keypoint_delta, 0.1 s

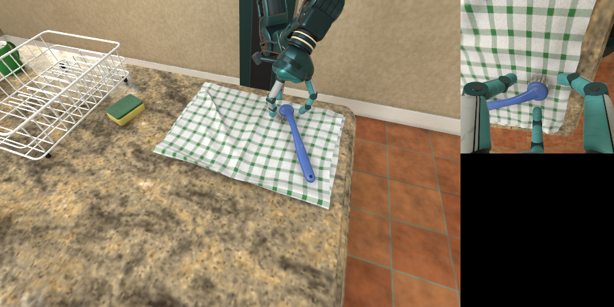R 135 451 518, -6 99 -9, 74 10 66, 79, tips 0 -48 153, 41 23 152, -42 24 152. Camera 498, -3 79 61, 100 4 0

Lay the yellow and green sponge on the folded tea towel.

R494470504492493482506503497t500494500i507504500m494504500
